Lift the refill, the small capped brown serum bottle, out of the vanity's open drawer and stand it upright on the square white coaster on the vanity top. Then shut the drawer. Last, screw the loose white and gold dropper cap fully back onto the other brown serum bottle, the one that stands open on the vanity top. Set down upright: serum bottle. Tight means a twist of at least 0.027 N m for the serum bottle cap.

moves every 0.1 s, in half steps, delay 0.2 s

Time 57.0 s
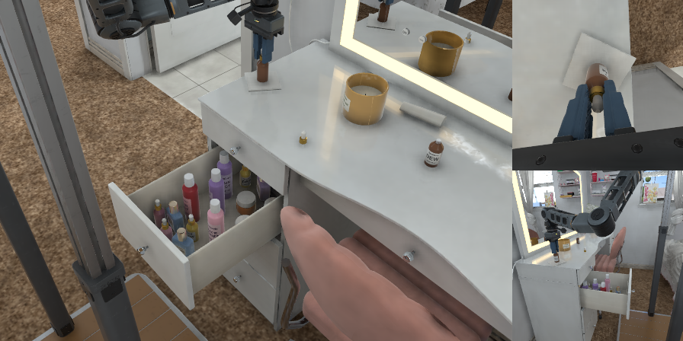C544 R507681538500600500430500572018e424631503

R500502497
R499502499
R499496499
hold
hold
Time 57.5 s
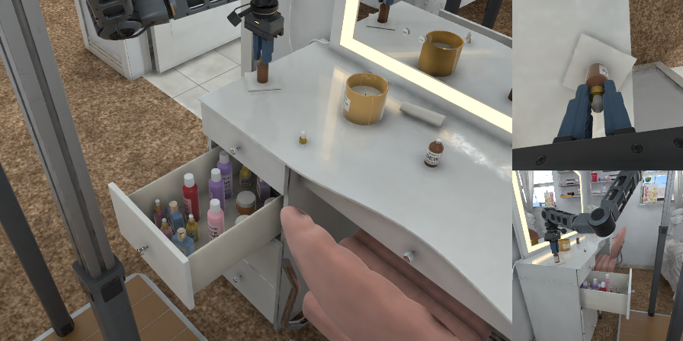C544 R507681538500600500430500572018e424632503

hold
hold
hold
R500496497500500500527
hold
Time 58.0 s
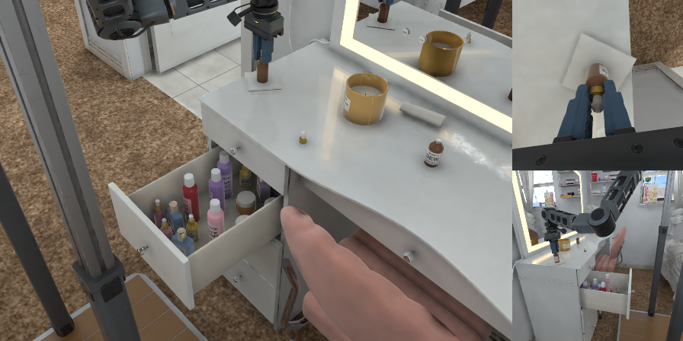C544 R507681538500600500430500572018e424632503

hold
hold
hold
hold
hold
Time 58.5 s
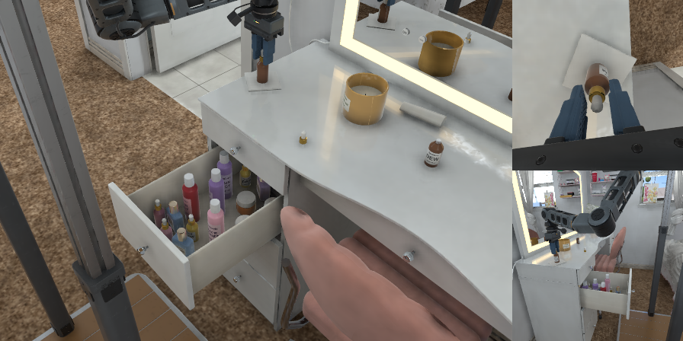C544 R507681538500600500430500572038e424632503

hold
hold
hold
hold
hold
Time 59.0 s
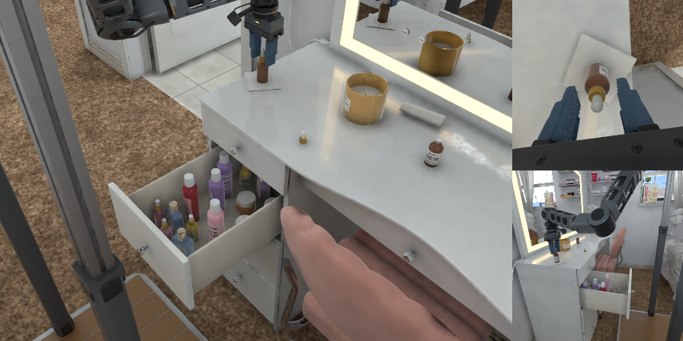C544 R507681538500600500430500572045e424632503

hold
R496496496
R491494492
R485492484
R479490479
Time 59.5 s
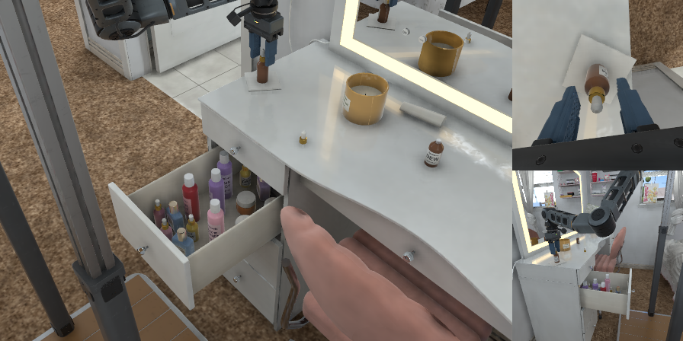C544 R506681538500600500430500572045e423632503

R468488469e461492495
R459486461e448484499
R453490451e439478500
R452498439e440486487
R452504434e444498472
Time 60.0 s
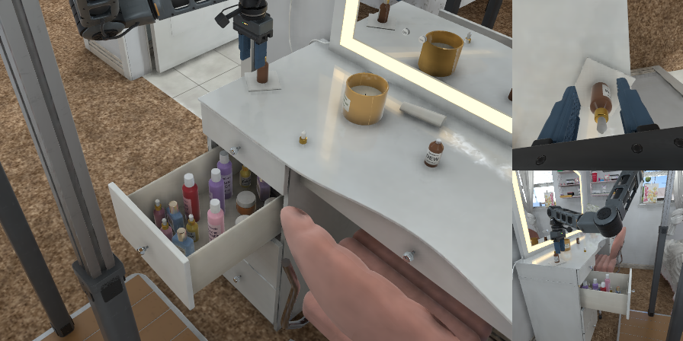C544 R498679529500600500430500572045e412630501

R453510432
R457512430
R460514430
R460516430
R460518430
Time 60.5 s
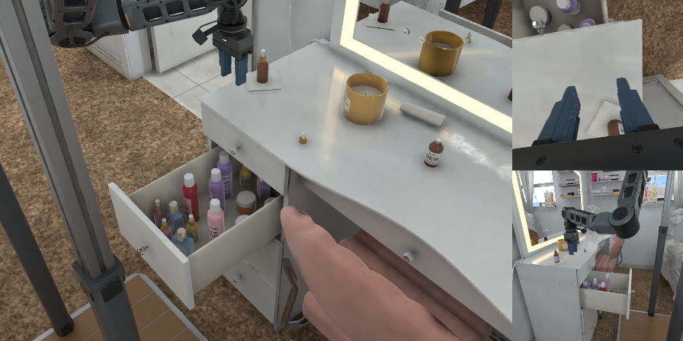C544 R486682512500600500430500572045e399632490

R462522432e458498463
R463528436e460494467
R467528441e466494470
R471526448e471496472
R479522460e479496479
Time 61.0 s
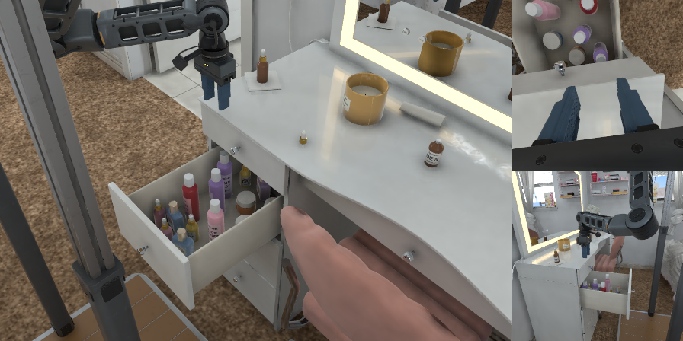C544 R477689495500600500430500572045e388631480

R484518470
R490510481
R492506488
hold
R498498496
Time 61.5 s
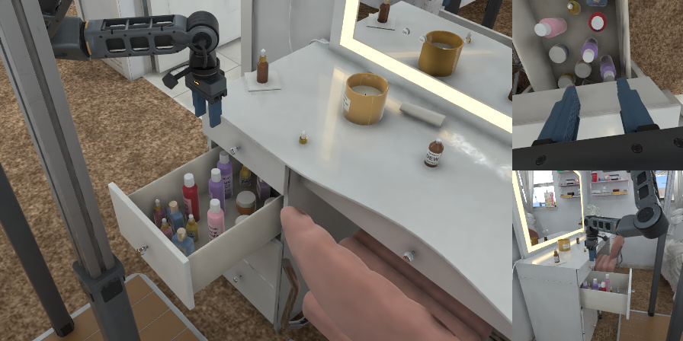C544 R473694489500600500430500572045e384631476

hold
hold
Re502510486
Re507528456
Re513542434
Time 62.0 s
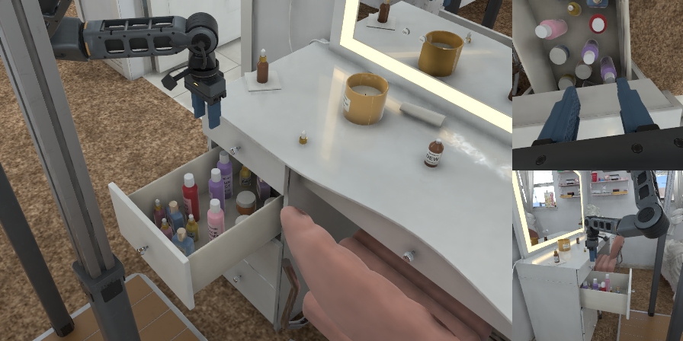C544 R473694488500600500430500572045e384631475

Re518544428
Re521542428
Re525538429
Re530536433
Re531534437
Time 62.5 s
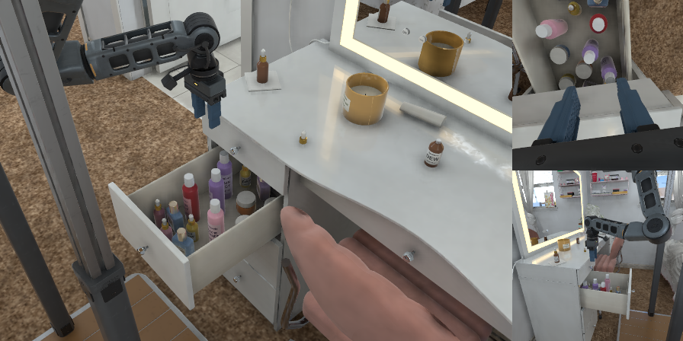C544 R473694488500600500430501572045e389642457

Re532530440
Re535528443
Re536524444
Re538522448
Re538520451
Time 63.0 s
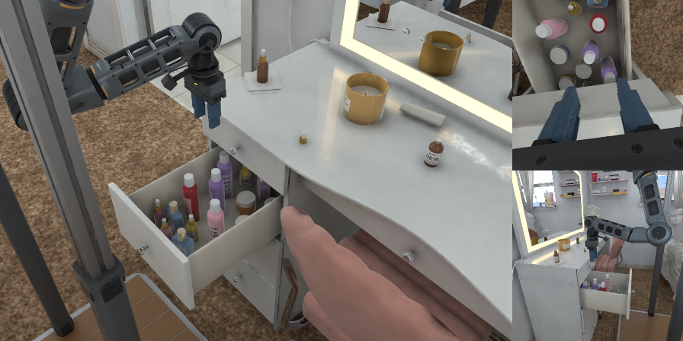C544 R473694488501600500430501572045e398650441

Re537518455
Re537516458
Re537514461
Re536512462
Re536510465
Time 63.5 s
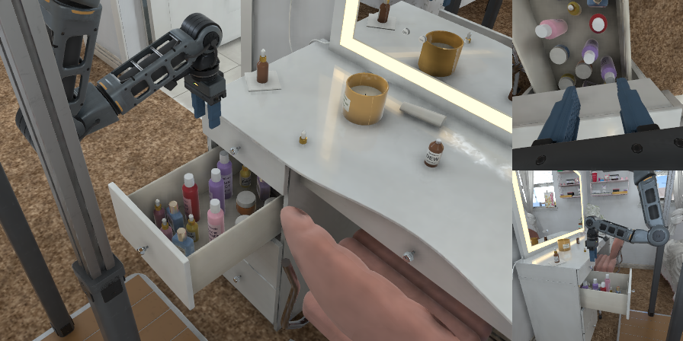C544 R473694488500600500430500572045e407654430

Re536508468
Re536508468
Re535506469
Re534506474
Re532504475
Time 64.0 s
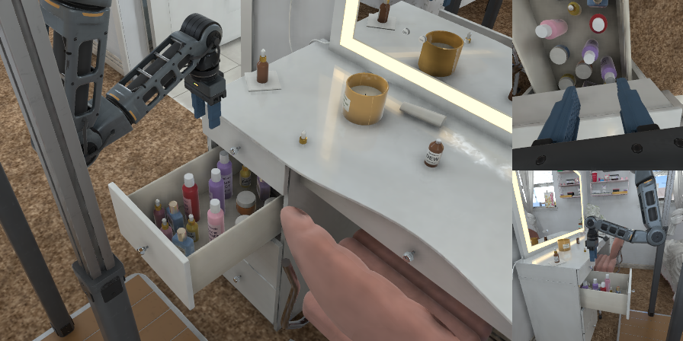C544 R473694488500600500430500572045e417656421

Re532504475
Re534504477
Re530502481
hold
hold
